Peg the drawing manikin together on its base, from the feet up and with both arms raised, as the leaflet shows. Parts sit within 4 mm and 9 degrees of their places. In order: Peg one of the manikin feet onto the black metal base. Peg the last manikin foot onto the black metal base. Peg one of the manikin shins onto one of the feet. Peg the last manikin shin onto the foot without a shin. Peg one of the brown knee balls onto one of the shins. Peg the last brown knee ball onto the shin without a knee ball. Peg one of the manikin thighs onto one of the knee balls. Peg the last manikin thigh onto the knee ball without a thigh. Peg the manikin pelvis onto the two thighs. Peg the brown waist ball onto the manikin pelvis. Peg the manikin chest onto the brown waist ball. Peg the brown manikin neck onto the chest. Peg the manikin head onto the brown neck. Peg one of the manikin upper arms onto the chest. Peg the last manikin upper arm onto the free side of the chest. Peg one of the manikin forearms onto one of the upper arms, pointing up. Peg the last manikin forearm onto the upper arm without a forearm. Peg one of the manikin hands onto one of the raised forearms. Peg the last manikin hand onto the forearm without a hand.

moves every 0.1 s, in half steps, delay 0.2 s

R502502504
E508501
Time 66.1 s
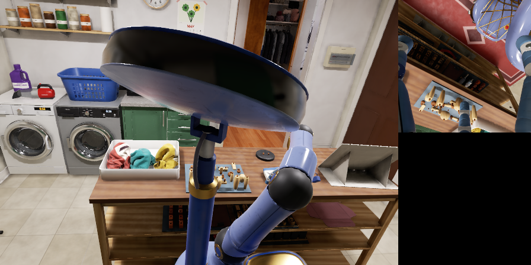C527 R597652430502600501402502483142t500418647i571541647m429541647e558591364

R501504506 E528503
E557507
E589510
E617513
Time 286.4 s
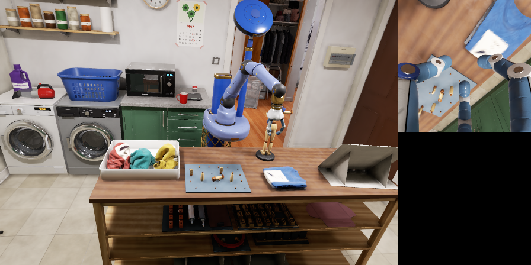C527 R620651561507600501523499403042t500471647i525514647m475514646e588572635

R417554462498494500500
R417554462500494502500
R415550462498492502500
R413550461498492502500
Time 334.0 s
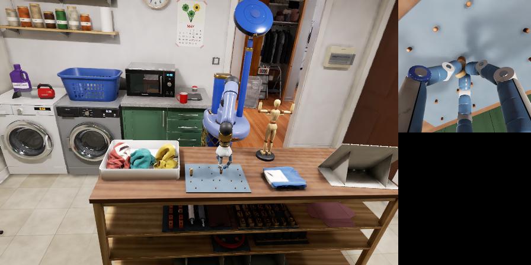C527 R552703543503600501550500414007t500486645i508505645m490506645e562594609

Rt500504498
Ri496498498
R500500500m505496497
R500502500t500505498
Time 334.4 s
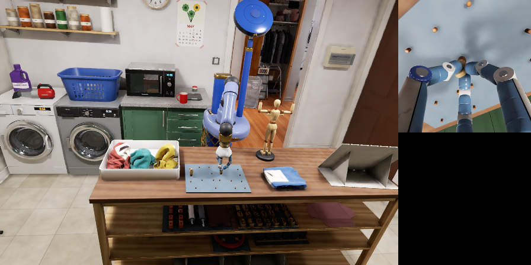C527 R552704543503600501550500414007t500487646i508505644m490506645e562594608

R500504500t500503499i497498499m504497498
Rt500501499i499499499m501499499
Rt500499500i501500500m499500500
R500502502t500498500i501501500m499501500
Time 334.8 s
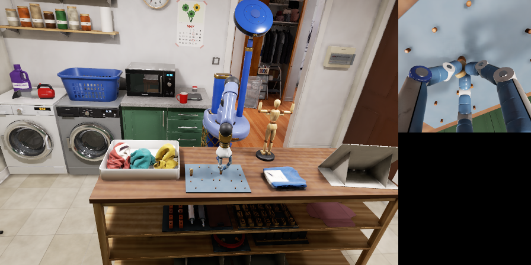C527 R552704543503600501550499414006t500487646i508505645m491506645e562594608

Rt500498500i502501500m498501500
Rt500497500i503502500m498501500
Rt500494500i507504500m494503500
Rt500492500i510505501m491504501
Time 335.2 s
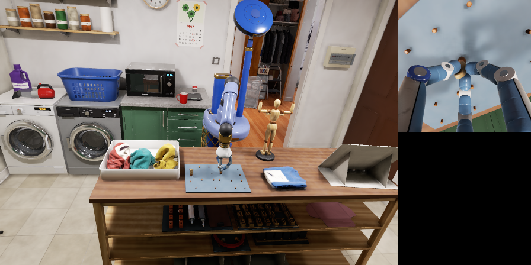C527 R552704544503600501550500414010t500485646i509505645m489507645e562594608

Rt500494501i509505502m492504501
Rt500496501
Ri503502501m497502501
R496500501498500498500
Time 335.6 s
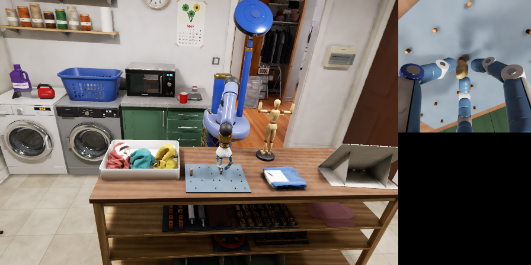C527 R552704544503600501550500414027t500477646i518510645m482510646e562594608

R492500503497500495500
hold
hold
hold
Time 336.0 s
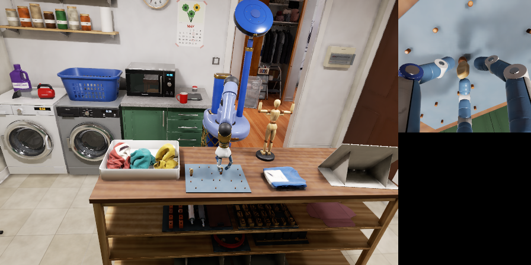C527 R551704544505600500550498414032t500476647i521512646m479512647e560594609

hold
R498506500
R498516500
R498526500
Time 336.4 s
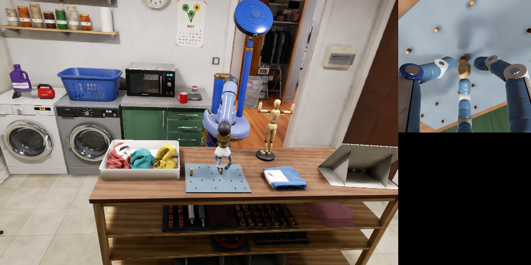C527 R551704544505600500550497414032t500476647i521512646m479512647e560594609

R498532500
R498526500
R500516500
R500508500
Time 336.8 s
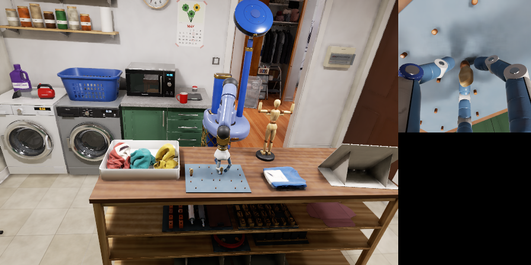C527 R551710544505600500550497414032t500476647i521512646m479512647e559597607

hold
Rt500503500i498499500m503498500
Rt500509500i493496500m507496500
Rt500508500i494497500m506496500
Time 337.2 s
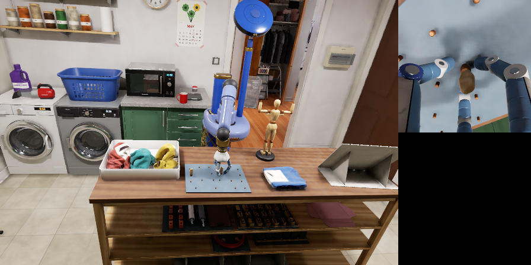C527 R551712544505600500550497414032t500476647i521512646m479512647e559598606

R502498500t500504499i495497498m506497498
R502492500t500507497i490494496m510494496
R500486500t500507497i490494496m510494495
R500480500
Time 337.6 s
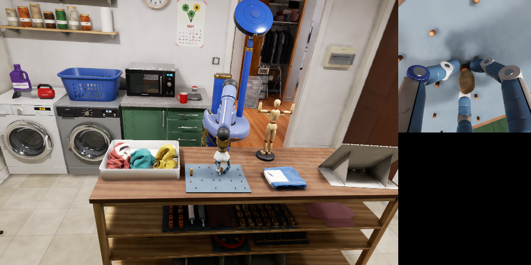C527 R551711544505600500550497414017t500483646i514508646m486508646e559598606

R500470500i494497497
R500462500
R500462500
R500470500
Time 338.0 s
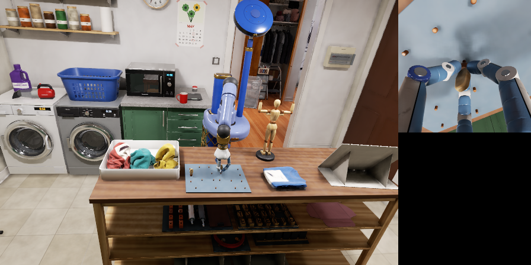C527 R551706544505600500550497414010t500486645i511506645m489506645e560595608

R500482500
R500494500
hold
hold
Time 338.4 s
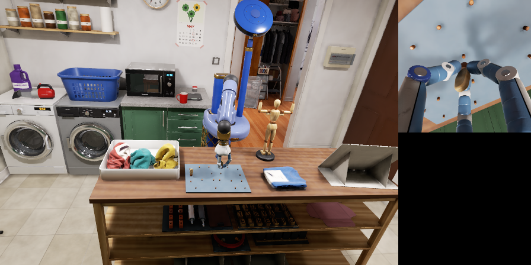C527 R551701544505600500550497414010t500486645i511506645m489506645e560592610

R506492503500496500500
R513484506500488500500
R522472513498480500500
R532462519498472500500
R537456521498466502500
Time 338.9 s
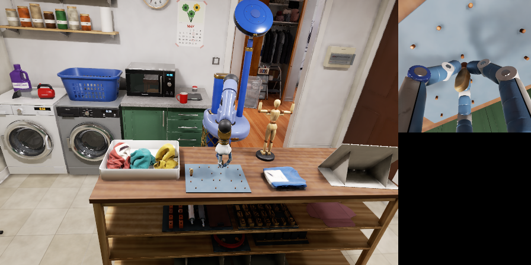C527 R552699544505600500554497416010t500486645i511506645m489506645e561591611

R541456522498466502500
R541456522498466500500
R543454522500464500500
R541452522500466500500
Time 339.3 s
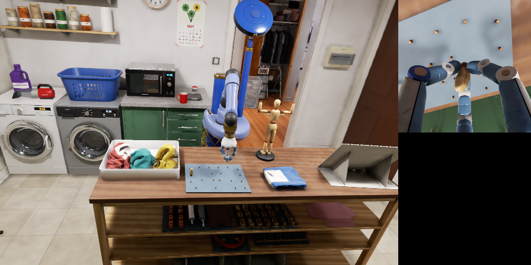C527 R560690549504600499572496431010t500486645i511506645m489506645e563583618

R543454522498466500500
R543456524498466500500
R541458524500466500500
R539456522500464502500
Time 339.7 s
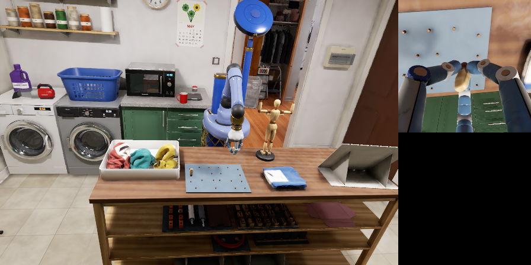C527 R570680553505600498588495453010t500486645i511506645m489506645e566576625

R537456521498466502500
R539454522498466500500
R539454522500466500500
R540454520498466500500
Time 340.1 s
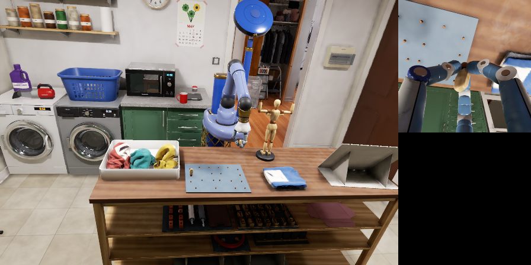C527 R579670558504600497598496478010t500486645i511506645m489506645e568571633

R541452522498464500500
R541452524500464502500
R540454520498466502500
R540454518498466500500
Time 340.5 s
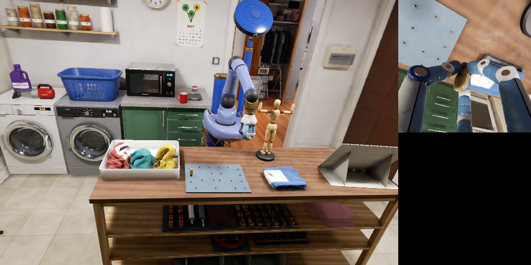C527 R588659563504600497600496506010t500486645i511506645m489506645e570568640

R542454520500466500500
R542454520500466500500t500506498m505496498
R542454518498466502500m504496498
R544454520498466502500t500503499i499499500m501497500
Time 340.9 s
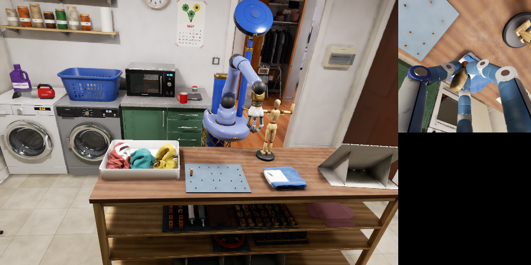C527 R597649568504600496595497532008t500486645i510506644m490506644e572565645

R543456522500466500500m502497499
R541456522498464500500
R539456524498466502500t500504498i497498499m504496498
R539456524500466502500
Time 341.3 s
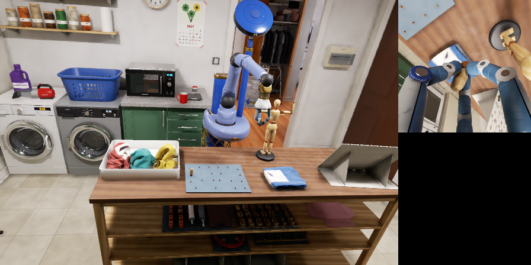C527 R607639572504600496583499556009t500487646i510506645m489506645e573564649

R539456522500466502500t500506497i496497498m505496497
R540454520498466502500t500507497i495496497m506495496
R541454522498464500500
R541456522498466500500t500505497i497497498m505496497
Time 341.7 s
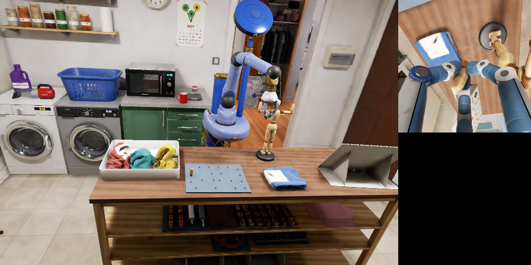C527 R616629577504600496565501576008t500487646i509506645m490506645e575563652

R542456520498466502500t500506497i496497498
R542456520498466502500t500505497i497497498
R541458522500466502500t500506497i496497498m505495497
R541462522500466502500
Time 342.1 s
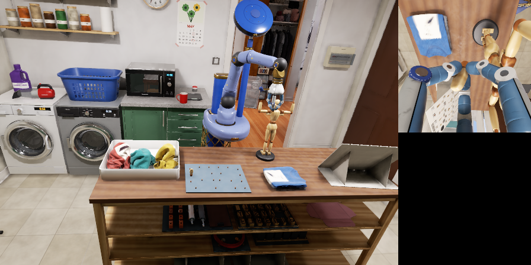C527 R625618582504600494542503591007t500487645i509505645m490506645e577563652

R547464523498464502500
R551466527498464502500t499505498i497498499m505496498
R550472531498466502500i498498499m504496498
R552480532500466500500i497498498m505496497
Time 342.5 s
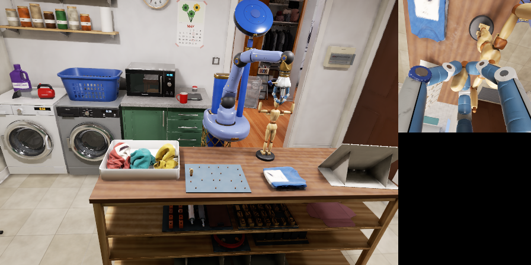C527 R635609587504600494516505599007t500487645i509505645m490505645e580564650

R554484532500466500500i499498499m503497498
R556488532498466502500
R554492532498466502500
R552496532498468502500
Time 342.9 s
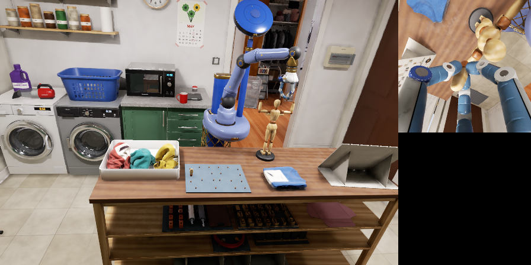C527 R647604594504600494489506599008t500487646i509505645m490506645e584566647

R546500529498472502500
R535508521500480500500
R524518516500488500500
R511524508
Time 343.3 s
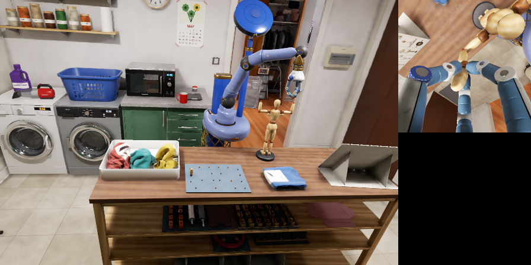C527 R658603601504600493466508594008t500487646i510505645m490506645e590568645

R502524502t499504498i499499499m504496497
R498514498500500498500
hold
hold
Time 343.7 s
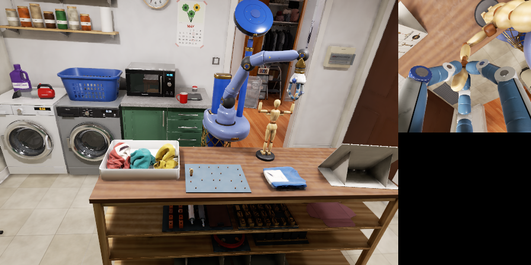C527 R662608603504600493461508592008t500487646i510505645m490506645e591568645

hold
R498502502495500489500
R498502502493500479500
R496498501494500485500
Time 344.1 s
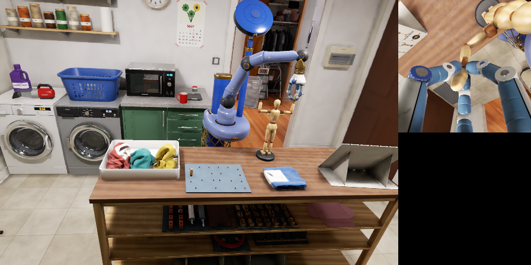C527 R662609603505600493460509591008t500487646i510505645m490506645e590568645

Rt499506497i497498498m505495497
Rt499506497
hold
Ri497498499
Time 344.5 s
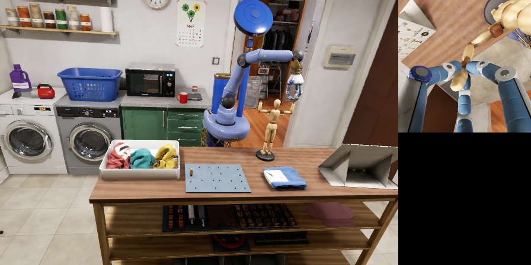C527 R662609603514598490461515591008t500487645i510505644m490506645e585565651

R500500500
R500500498501496496500
R498498498503486492500
R496500497503484492500t499505498i499499499m504495497
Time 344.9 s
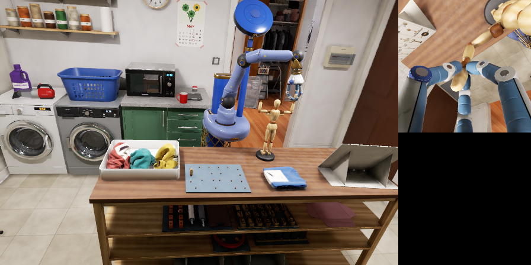C527 R662609603514598490461515591008t500487645i510505645m490506645e585565651

R498504498t499504498i499499500m504495498
R500508502
R500510500
R500510500
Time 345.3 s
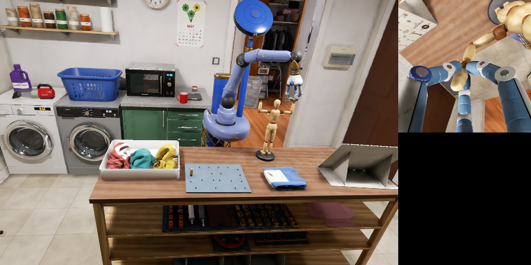C527 R662610602519598492455516588008t500487646i510506645m490506645e583564651

hold
hold
hold
Rt499505498i498498499m504495497
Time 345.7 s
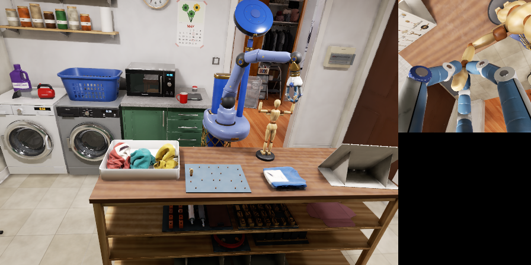C527 R662611602519598492455516588008t500487646i510505645m490505646e583564652

R498502500i497498498m505495496
R496506501
R498506502t500503498i499499499m502497498
R500504502t500500499i500500501m500500501
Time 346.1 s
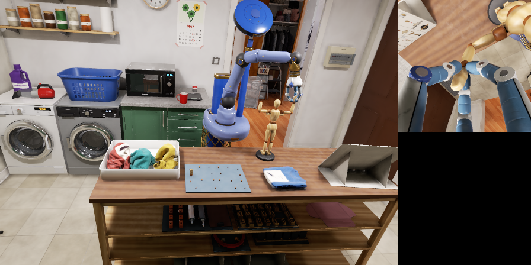C527 R661612602519598492455516588008t500487646i510505645m490505645e583564652

Rt500499500i501501501m499501501
Rt500498500i502501500m499501500
Rt500498500i502501499m498501499
Rt500497500i503502500m497501500
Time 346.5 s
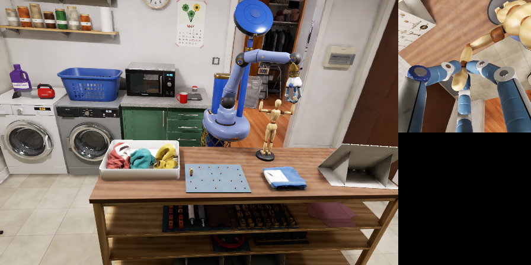C527 R661613603519598492455516588010t500486646i510506646m489506646e582564652

Rt500492501i509505501m491505501
Rt500492501i509505501
hold
Rm497502500
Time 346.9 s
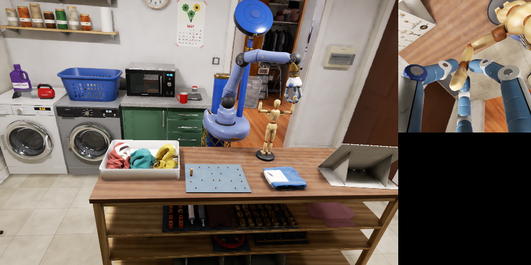C527 R661613603519598492455516588022t500480646i516509646m484509646e582564652

Ri502501500
Rm499501500
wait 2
R500484500
R500464500
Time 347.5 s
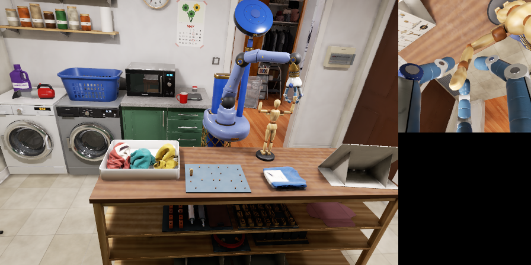C527 R661613603519598492455516588032t500476647i521512646m479512646e582564652

R500444500
R496434497502504500500
R479440489504516501500
R460456480506526501500
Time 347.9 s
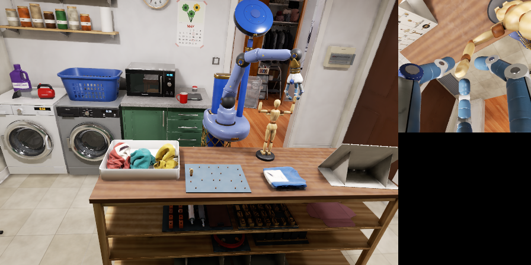C527 R661605603519598492455516588033t500476647i521512646m479512646e584565651

R443484474506528499500
R433512470506530501500
R430528468508532501500
R428536466508534501500
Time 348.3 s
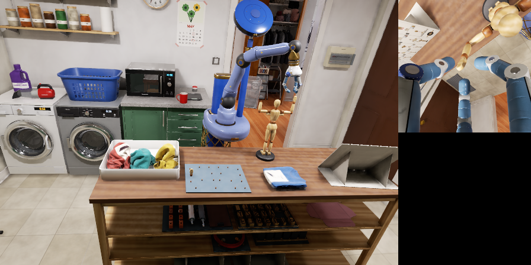C527 R653596599518598493470513595033t500476647i521512646m479512646e582564651

R428540466506536501500
R430540470506536501500
R431540472506534503500
R432542470506534503500
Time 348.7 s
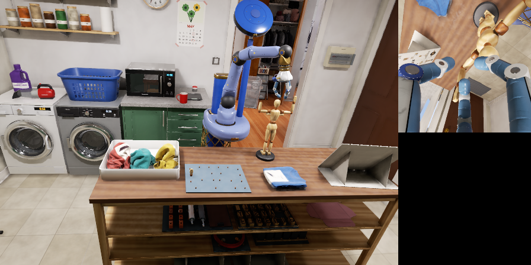C527 R637604591517598494496507600033t500476647i521512646m479512646e577562657

R432544470506534501500
R432546470506536501500
R433546470506536503500
R433546472506534503500
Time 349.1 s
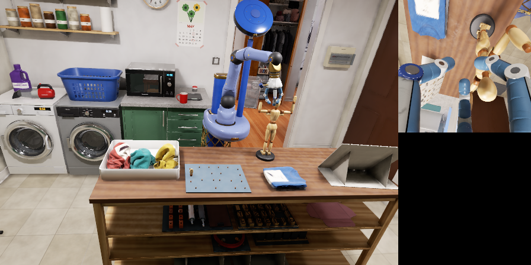C527 R622614585515599495522502598033t500476647i521512646m479512646e574561660

R429546472506534503500
R429546472504536503500
R430546470504536503500
R432546470504534501500
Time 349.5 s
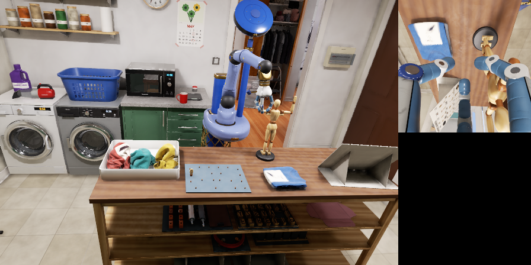C527 R606624579512599496548498588033t500476647i521512646m479512646e572562658

R432546470504534501500
R432544470504536503500
R432544468504536503500
R430546468504536503500
